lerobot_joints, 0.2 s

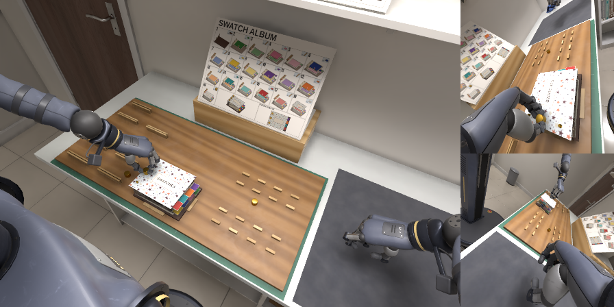R joints 72 74 -83 77 125 -79 -94, 465 -433 115, 0 0 -100, 0 100 0, 17, tips 17 24 107, 17 69 107, 6 43 74, -10 40 66, -21 39 60. L joints 114 67 -144 130 54 -26 32, 405 210 92, 0 0 -100, -68 73 0, 11, tips 15 -32 124, 24 -57 126, 6 -59 125, -10 -41 57, -21 -40 52. Torso joints 705. Base. Camera 92 -241 748, 58 29 -76, 48 -87 3
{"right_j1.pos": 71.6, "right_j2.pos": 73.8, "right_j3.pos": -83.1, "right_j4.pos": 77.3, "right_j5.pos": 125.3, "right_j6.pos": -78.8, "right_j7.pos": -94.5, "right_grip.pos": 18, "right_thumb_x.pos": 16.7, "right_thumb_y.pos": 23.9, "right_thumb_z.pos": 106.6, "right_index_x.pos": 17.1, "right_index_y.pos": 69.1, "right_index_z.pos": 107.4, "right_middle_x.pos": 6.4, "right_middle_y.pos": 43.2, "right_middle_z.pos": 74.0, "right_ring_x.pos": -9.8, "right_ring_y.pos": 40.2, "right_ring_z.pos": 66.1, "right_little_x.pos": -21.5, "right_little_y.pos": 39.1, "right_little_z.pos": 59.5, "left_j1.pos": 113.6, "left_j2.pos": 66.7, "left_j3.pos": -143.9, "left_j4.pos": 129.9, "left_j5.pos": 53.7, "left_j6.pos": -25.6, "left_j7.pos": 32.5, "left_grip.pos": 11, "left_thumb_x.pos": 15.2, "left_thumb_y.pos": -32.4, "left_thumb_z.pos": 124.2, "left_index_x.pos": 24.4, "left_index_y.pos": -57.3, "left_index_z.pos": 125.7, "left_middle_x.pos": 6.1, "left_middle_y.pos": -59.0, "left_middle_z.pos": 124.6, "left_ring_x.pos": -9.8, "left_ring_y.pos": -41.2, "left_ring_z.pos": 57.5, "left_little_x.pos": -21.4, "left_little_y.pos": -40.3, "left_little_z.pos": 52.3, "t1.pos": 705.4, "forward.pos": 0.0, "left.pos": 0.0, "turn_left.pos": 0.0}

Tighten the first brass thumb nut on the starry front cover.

{"right_j1.pos": 71.7, "right_j2.pos": 73.9, "right_j3.pos": -83.1, "right_j4.pos": 77.5, "right_j5.pos": 125.2, "right_j6.pos": -78.8, "right_j7.pos": -94.3, "right_grip.pos": 18, "right_thumb_x.pos": 16.6, "right_thumb_y.pos": 23.3, "right_thumb_z.pos": 106.6, "right_index_x.pos": 17.1, "right_index_y.pos": 69.1, "right_index_z.pos": 107.4, "right_middle_x.pos": 6.4, "right_middle_y.pos": 43.4, "right_middle_z.pos": 73.5, "right_ring_x.pos": -9.8, "right_ring_y.pos": 40.2, "right_ring_z.pos": 65.5, "right_little_x.pos": -21.1, "right_little_y.pos": 39.2, "right_little_z.pos": 58.8, "left_j1.pos": 117.5, "left_j2.pos": 64.2, "left_j3.pos": -148.6, "left_j4.pos": 126.2, "left_j5.pos": 77.0, "left_j6.pos": -19.4, "left_j7.pos": 3.0, "left_grip.pos": 0, "left_thumb_x.pos": 15.7, "left_thumb_y.pos": -44.4, "left_thumb_z.pos": 120.1, "left_index_x.pos": 22.4, "left_index_y.pos": -48.3, "left_index_z.pos": 122.7, "left_middle_x.pos": 6.1, "left_middle_y.pos": -53.5, "left_middle_z.pos": 122.6, "left_ring_x.pos": -9.8, "left_ring_y.pos": -42.1, "left_ring_z.pos": 55.7, "left_little_x.pos": -21.1, "left_little_y.pos": -40.7, "left_little_z.pos": 51.7, "t1.pos": 705.3, "forward.pos": 0.0, "left.pos": 0.0, "turn_left.pos": 0.0}
